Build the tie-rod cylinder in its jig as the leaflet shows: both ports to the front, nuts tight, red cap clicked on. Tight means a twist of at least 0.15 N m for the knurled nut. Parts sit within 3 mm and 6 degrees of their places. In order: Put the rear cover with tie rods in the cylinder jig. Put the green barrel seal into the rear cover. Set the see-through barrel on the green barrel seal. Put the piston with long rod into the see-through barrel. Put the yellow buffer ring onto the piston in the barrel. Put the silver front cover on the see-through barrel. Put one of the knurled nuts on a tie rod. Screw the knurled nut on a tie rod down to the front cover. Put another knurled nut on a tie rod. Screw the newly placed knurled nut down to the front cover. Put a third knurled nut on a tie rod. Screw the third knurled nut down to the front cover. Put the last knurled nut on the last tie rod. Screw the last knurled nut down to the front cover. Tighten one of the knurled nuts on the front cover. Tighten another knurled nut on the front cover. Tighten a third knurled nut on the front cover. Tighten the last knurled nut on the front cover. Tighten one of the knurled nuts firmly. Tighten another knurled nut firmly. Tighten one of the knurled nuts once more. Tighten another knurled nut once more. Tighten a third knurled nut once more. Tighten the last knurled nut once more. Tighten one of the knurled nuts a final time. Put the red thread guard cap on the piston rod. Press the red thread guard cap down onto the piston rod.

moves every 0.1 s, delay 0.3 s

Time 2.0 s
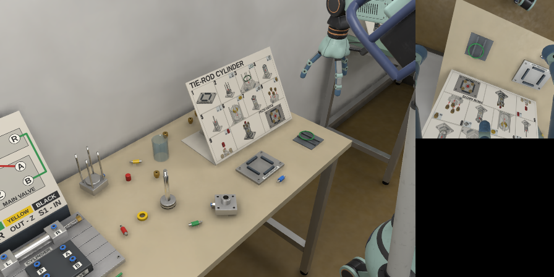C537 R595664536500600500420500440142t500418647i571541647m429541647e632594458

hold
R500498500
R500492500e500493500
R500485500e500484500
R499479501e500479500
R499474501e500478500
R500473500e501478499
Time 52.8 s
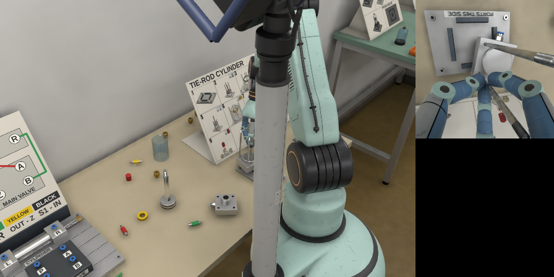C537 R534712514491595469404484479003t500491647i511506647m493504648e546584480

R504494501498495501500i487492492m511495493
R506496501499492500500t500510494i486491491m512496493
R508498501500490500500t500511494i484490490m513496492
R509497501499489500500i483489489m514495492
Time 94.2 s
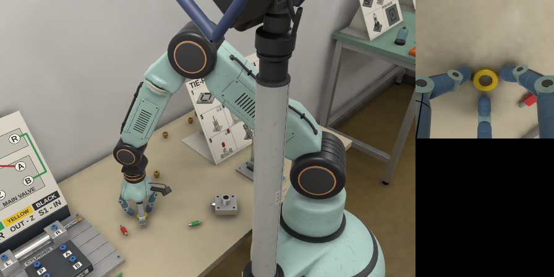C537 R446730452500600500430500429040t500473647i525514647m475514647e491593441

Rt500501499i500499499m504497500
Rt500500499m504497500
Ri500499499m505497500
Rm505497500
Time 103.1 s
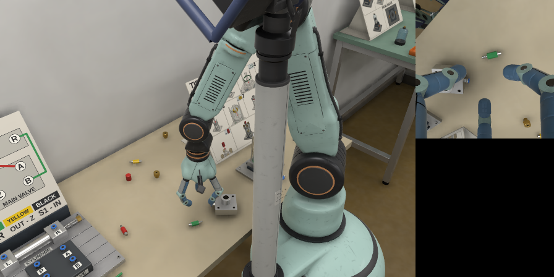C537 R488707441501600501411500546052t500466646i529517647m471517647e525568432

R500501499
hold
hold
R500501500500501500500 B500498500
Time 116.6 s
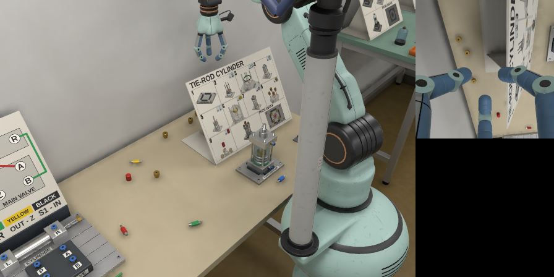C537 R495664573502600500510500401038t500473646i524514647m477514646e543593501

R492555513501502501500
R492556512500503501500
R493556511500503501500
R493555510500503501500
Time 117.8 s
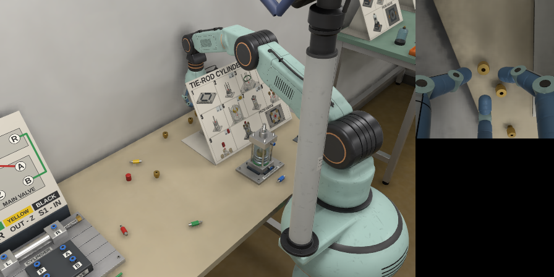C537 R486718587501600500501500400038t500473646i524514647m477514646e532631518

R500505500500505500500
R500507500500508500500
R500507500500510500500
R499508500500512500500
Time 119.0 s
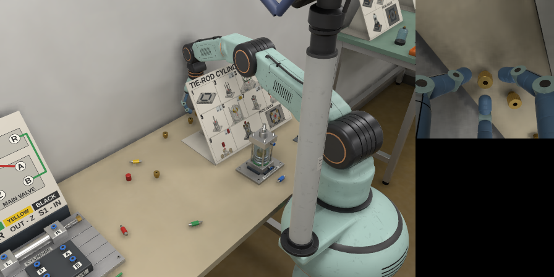C537 R486727587500600500475500403038t500473646i524514647m477514646e531637519

R500500500t500505500i496498500m503498500
hold
Rt500505500i495497500
Rt500505500i495497500m503498500
Rt500505500i495497500m503498501
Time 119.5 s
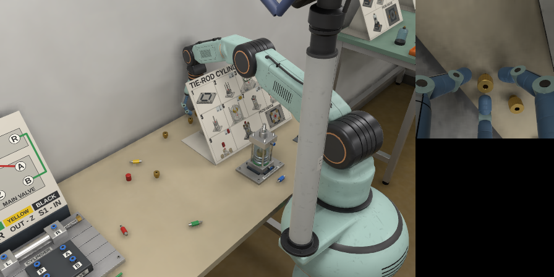C537 R486728587500600500475500403034t500476646i522513647m478513646e531637519

Rt500505500i495497500m503498501
Rt500505500i495497500m504498500
Rt500505500i495497500m505497500
Rt500499500i499500500m505497500
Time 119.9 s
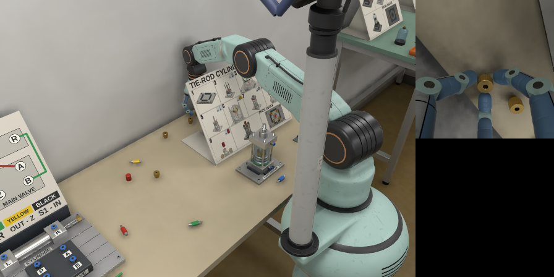C537 R486728587500600500475500403021t500483646i516509647m482511647e531637519

Rt500499500i500500499m505497500
Rt500504498i495497497m503498498
Rt500508497i490494495m507496495
Rt500508497i489494495m507496495
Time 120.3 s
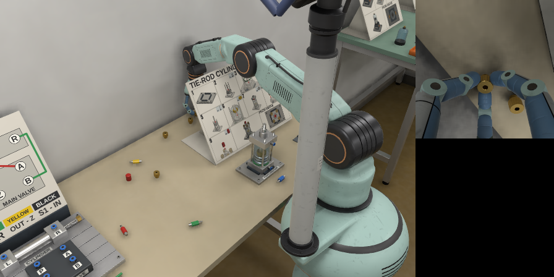C537 R486728587500600500475500403017t500484647i514509648m486508647e531637519

Rm508496496
hold
Ri491494496
hold
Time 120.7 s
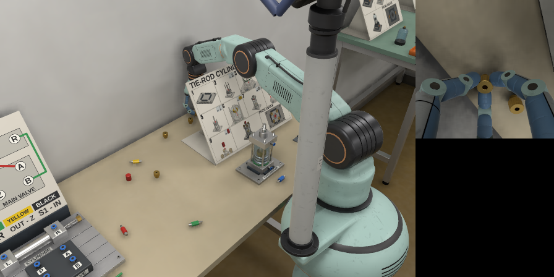C537 R486728587500600500475500403014t500485647i513508647m486508646e531637519

R500499500
R500492500500501500500
R501483500500503500500
R502471498500507500500
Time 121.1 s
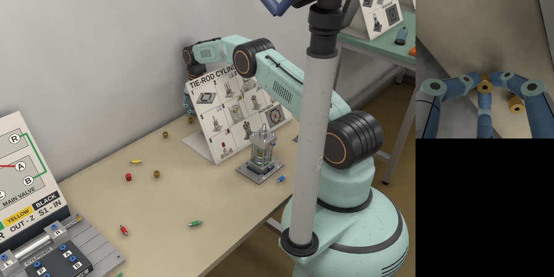C537 R486728587500600500475500403014t500485647i513508647m486508646e531637519

R503461496499512500500
R504453494499515500500
R505450493500516500500
R506447492500517500500t500508497i489494495m509496496
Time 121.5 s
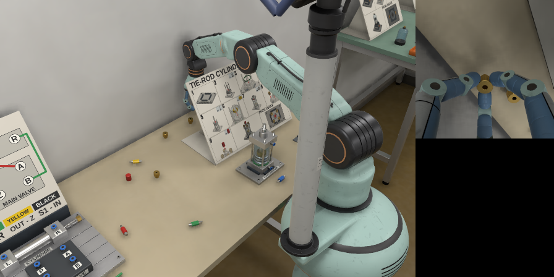C537 R486719586500600500467500406014t500485647i513508647m486508646e533628517

R507448491499517499500t500509496i488494493m510495495
R507449492499517499500i487493493m511494495
R506449492500517500500t500509496
R507449491500517500500
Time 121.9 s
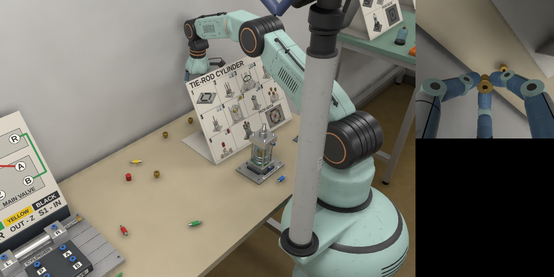C537 R488697583499600500445500417014t500486647i513508647m486508646e536613512

R508449489499517500500
R511450486499518500500
R514453483499517499500
R519458476499517499500
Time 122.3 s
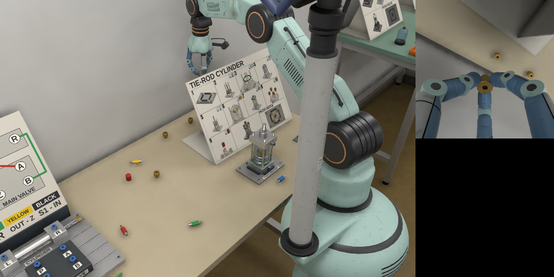C537 R491675579500600501425500434014t500486647i512508647m486508647e540601506

R523466470500517500500
R527476463500517500500
R530488459499517500500
R531499458499517499500
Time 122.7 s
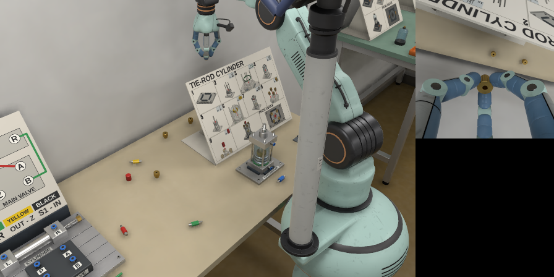C537 R498655570500600500410500456014t500486647i512508647m486508647e548586495

R531507459499517499500
R530515460499517500500i488492493m512495494
R530520461499517500500
R529524463500517499500
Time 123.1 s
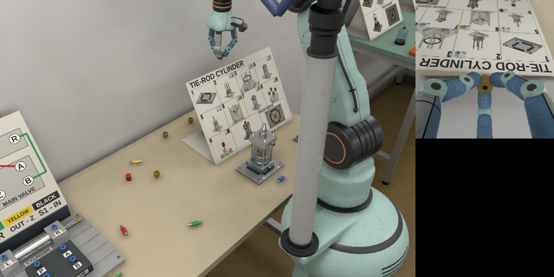C537 R511652553500600500402500480014t500486647i512508647m486508647e559571479

R527527466500517499500
R525532467499517500500
R524535468499517500500
R523536470499517500500
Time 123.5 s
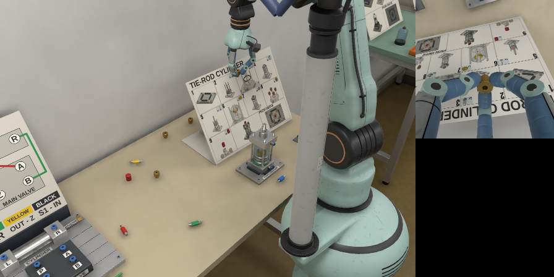C537 R524661536500600501400500506014t500486647i512508647m486508647e567565466

R523535472500517500500
R520532475500515499500
R517529478500513499500
R511520484500509500500
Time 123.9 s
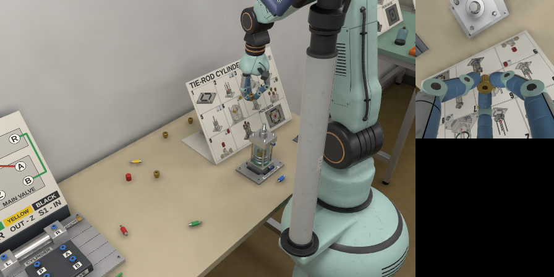C537 R535676523499600500405499532014t500486647i512508647m486508647e571563461

R507513489499506500500
R504506495499503500500t499508496i489494494m509496495
R502502499500501500500t499506497i491495495m507497496
Rt499506497m508497496
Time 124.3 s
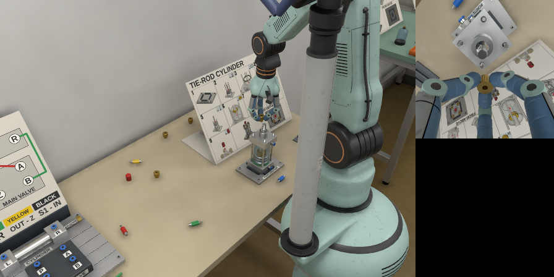C537 R541688514500600500412500548014t500486647i512508647m486508647e571563461

Rt499506497
R499500500t499506497m508497497
R499503500
R499507500t499505498i492495496m507497497
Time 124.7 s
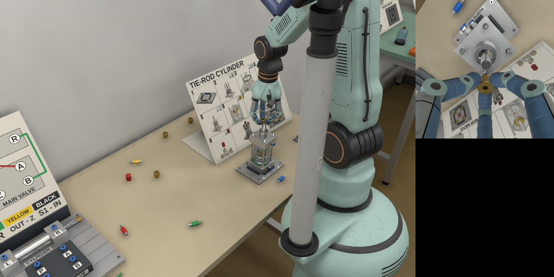C537 R542688513500600500413500549014t500486646i512508647m486509646e571563461

R500508500t499505498m507496497
R500507500t499505498
R500507500t499505498i492496496
R500506500t499505498m507497497
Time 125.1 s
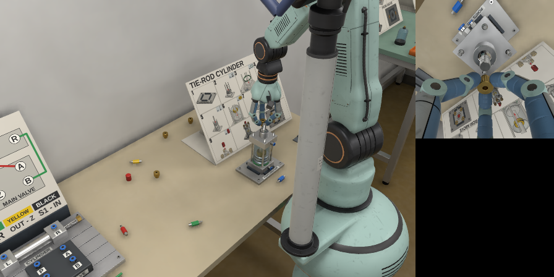C537 R541690513500600500413500549014t500486646i512509647m486509647e570564463

R500504500t499505498
hold
Rt499506498i491495496m508497497
Rt499507497i490495495m509496496
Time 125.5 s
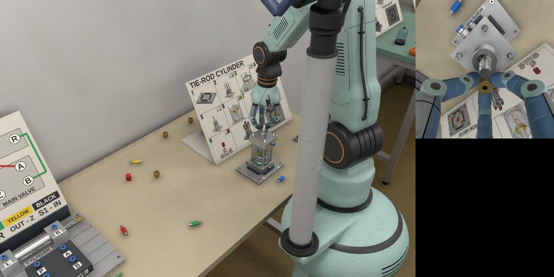C537 R541693513500600500413500549014t500485647i512508647m486508647e569564464

Rt499505497i492496496m507497497
R499501500t500502499i497499499m502499499
R499501500499500500500t500499500i501501500m499501500
R500500502494500500500t500497500i503502500m497502500
R500500504488500500500t500495500i505503500m496503500
R500500505484500499500t500494500i506502500m496503500
R500500504482500499500t500496500i504501500m498501500
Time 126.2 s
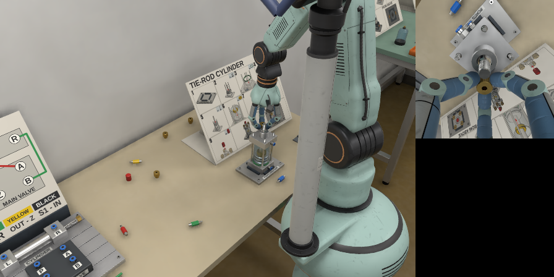C537 R541693513500600496413502549018t500484647i513509647m484509647e569564466

R500500503482500500500
R500500503482500500500
R500500503483500500500
R500501503486497501500
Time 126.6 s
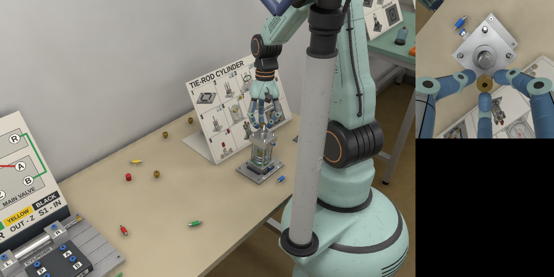C537 R541692514501596471413515547027t500478647i518511647m481511647e565569478

R500501502492481509500
R500500500496464519500
R500500499499457524500
R500501500500456524500
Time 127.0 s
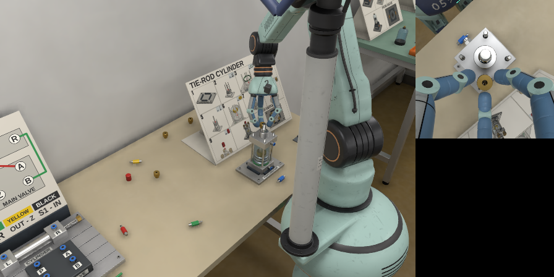C537 R541692515501588453407518533028t500478647i519511647m481511647e563575488

R500500500500455524500
R500500500500455524500
R500500500500455525500
R500501500500455524500i501499500
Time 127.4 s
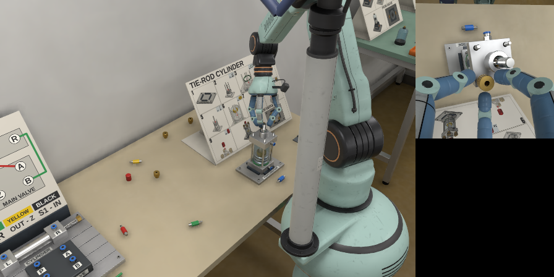C537 R541692515501588452406484469027t500478647i518511647m481511647e563575488

R500500499500455524500i501499500
R500500500500459522500t500505500i496497500m505497500
R500502499500474514500
R500503498500490505500t500505500i496498500m505497500
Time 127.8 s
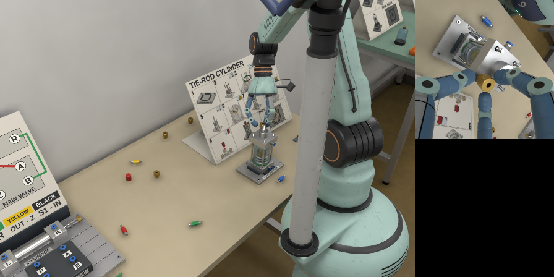C537 R541692515501588452458457420027t500478647i518511647m481511647e563575488

R500502499t500501499i498499499m502499499
Rt500502499i496498498m503498498
hold
Rt500504499i495497498m505497498
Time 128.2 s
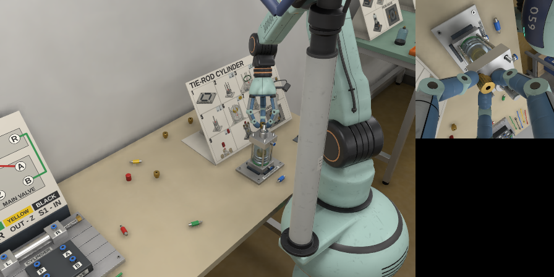C537 R541693515501588452483453413019t500483646i516509647m485509647e562575488

R500500500500504499500
R500500500500520490500i495497498
R500500500500537480500i494497498
R500500500500545475500
R500500500500547474500i492498497m504496498
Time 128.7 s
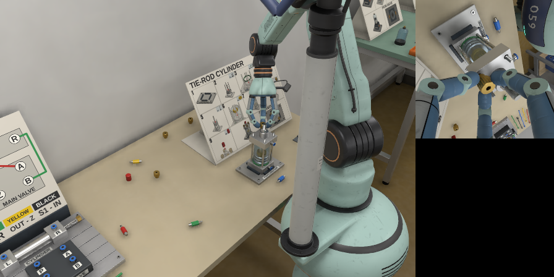C537 R541693515500588452469455416017t500484646i516508647m486508646e563575488

R500500500500546475500t500504498i491499496
R500500500500547475500i490501496
R499501500501548474500i489504497m504494498
R499501500501547474500t500502499
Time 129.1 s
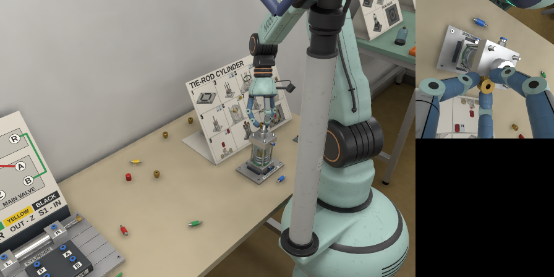C537 R542693515501588452411478459016t500485646i517504647m487510646e563575488

R499501500500547474500
R500501500500548474500i490501496m502494498
R501500500500547475500t500505498i493497497m501495499
R501500499500547474500i497496498m500495499
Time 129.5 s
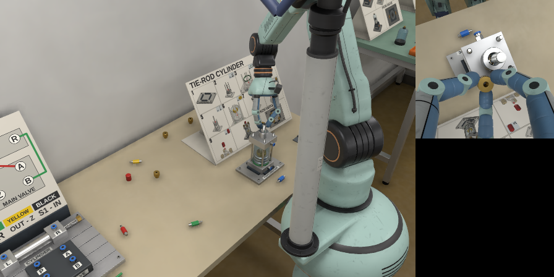C537 R541693515501588452409520536015t500483647i512510646m489508645e562575488

R500500499500547474500
R500500499500547475500i498495498
R500500499500546475500
R499500500500547474500m504500499
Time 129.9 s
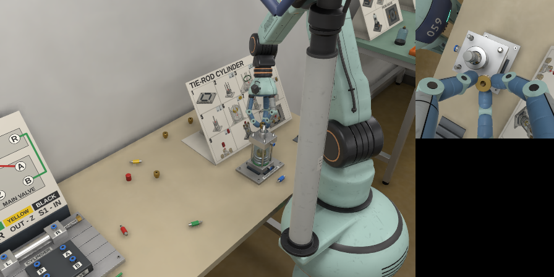C537 R541693515501588452458544580016t500482647i512510645m487507646e562575488

R498501500500547474500
R499501500501547475500
R500501501501548474500i496498499m505497497
R500501500500548474500
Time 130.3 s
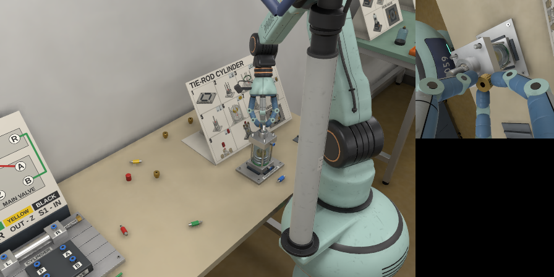C537 R541693514501588452535545582016t500482647i514508645m487506646e562575488

R499501500500547474500i496500500m506495496
R500501500501547474500
R500501500501547474500i496501500m505494497
R500500500500548474500
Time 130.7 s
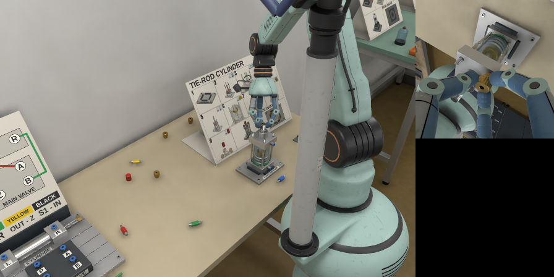C537 R541693514501588452592518535016t500483646i514507645m486508647e562575488

R500500500500546475500
R500500500500546475500
R500500500500547474500t500502499i498501499m504495497
R500500500501544476500m503495497
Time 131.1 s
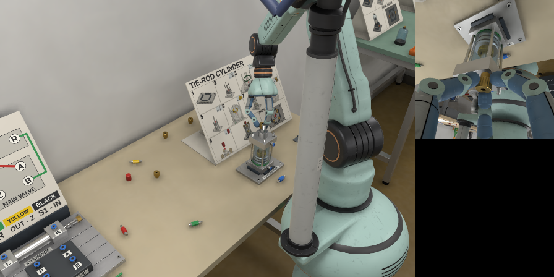C537 R541693514501588452592481466017t500484646i514508646m485509647e563575488

R500499501501527485500t500501500i500499500m501499499
R500498502500506496500t500498500i501499500m500501500
R500499502500482510500t500496500i503501500m498502500
R500500501500462521500t500495500i503502500m497502500
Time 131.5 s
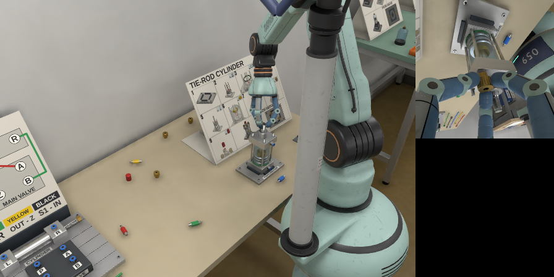C537 R541693515500588453549458423017t500484646i514510647m485510647e563575488

R500500500499453525500t500498500
R500500499499452525500i502501500
R500500499500452526500
R500499500500452527500i501500500m499501500
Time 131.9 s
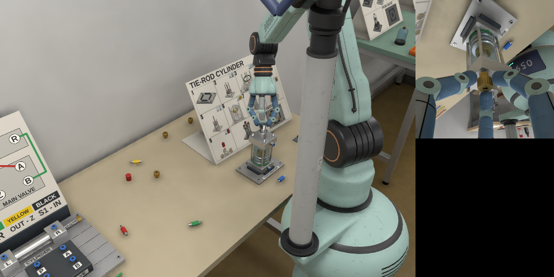C537 R541692515501588452586475455024t500480646i516511647m483511647e563575488

R500500500500451527500t500499501i501500500m499499500
R500500500499452526500
R500500500499451526500m500498499
R500500500500451527500t500499500
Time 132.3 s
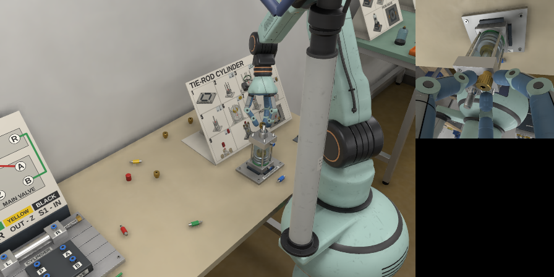C537 R541692515501588453596513525026t500480646i518511647m481513647e563575488

R500500500500451527500
R501500500499452526500
R500501500499452526500
R500501500500452526500
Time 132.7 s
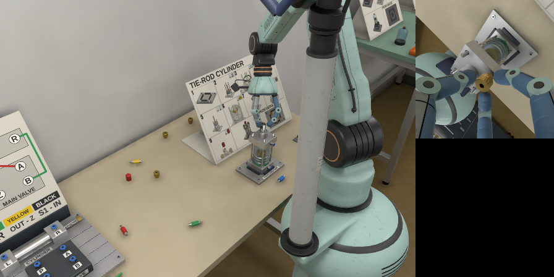C537 R541692515500588453543542579026t500479647i518511647m482511646e563575488

R500500500500452526500
R500500500499452526500
R500500500499452526500
R500500500500451526500
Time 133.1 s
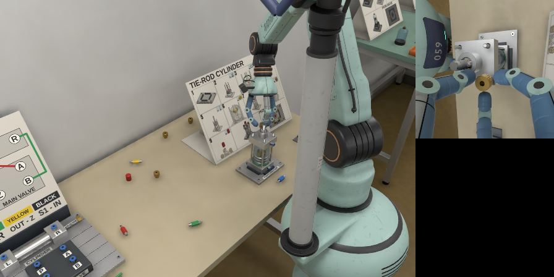C537 R541692515500588453463544582026t500479647i518511647m482511646e563575488

R500500500500452526500
R500500500499453526500
R500500500499451527500
R500500500500451527500
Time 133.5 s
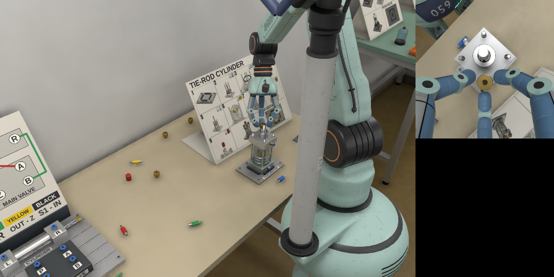C537 R541692515501588452407518532026t500479647i518511647m482511646e563575488

R500500500500452526500
R500500500500452526500
R500500500500451526500
R500500500500451526500
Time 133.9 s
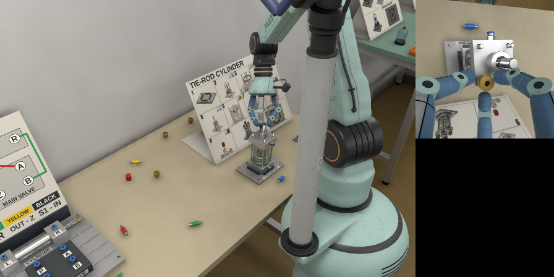C537 R541692515500588452410479461026t500479647i518511647m482511646e563575488

R500500500500452526500i501500500
R500500500500455525500t500505500i496497500m504498500
R500502499500472515500
R500503498500489506500t500505500m504498500
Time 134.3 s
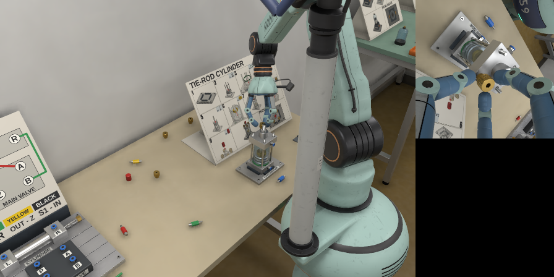C537 R541692515501588452472454416026t500479647i518511646m482511646e563575488

Rt500501500i499499500m501499500
Rt500503498i495497497m505497497
Rt500504498i494497497m506497497
Rt500505498i493496497m507496497
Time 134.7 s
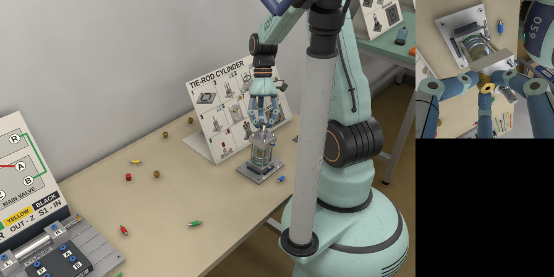C537 R541693515501588452501452412018t500484646i515508646m485509646e563575488

R500500500500504498500m506497498
R500500500500520489500
R500500500500538479500
R500500500500547474500m505496497
R500500500500549473500
R500500500500549474500i491499496m503496498
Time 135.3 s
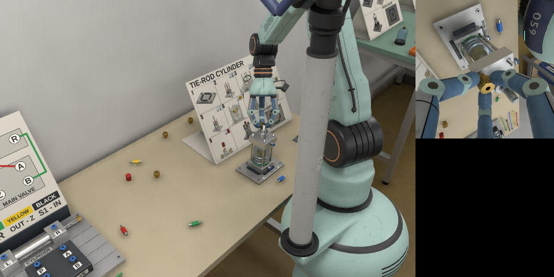C537 R541693515501588452478454414017t500484646i515507647m486509646e563575488

R500500500500548474500
R500500500500548473500
R499501500501548474500t500502499i489503496m503494498
R499501500501548474500
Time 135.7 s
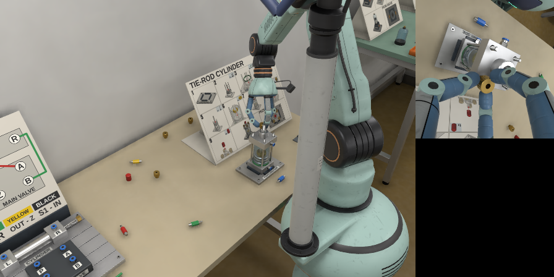C537 R541693514500588452413477457016t500485646i517505647m487509645e563575488

R500501500500548474500
R500501500500549473500m503496499
R500500500500548473500t500505498i492498497m501497500
R500500500500548474500
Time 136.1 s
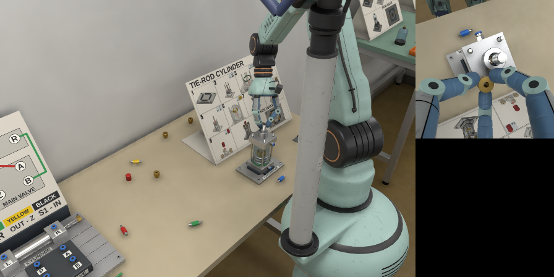C537 R541693514500588452409520536016t500484646i514509646m487508645e563575488

R500501500500549474500i495497498
R501501500500549473500
R500501500501548474500
R500501500501548474500
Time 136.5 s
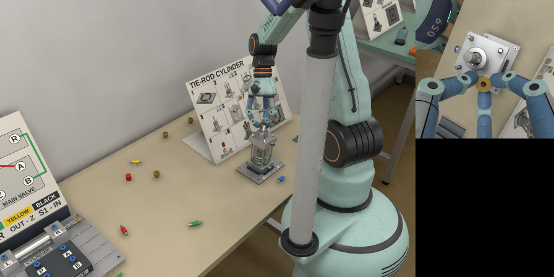C537 R541693514501588452458544580016t500482647i513509646m486507646e563575488

R500501500500548474500i496497498m503499498
R500502500500549473500
R500502500501549473500
R500501499501549473500
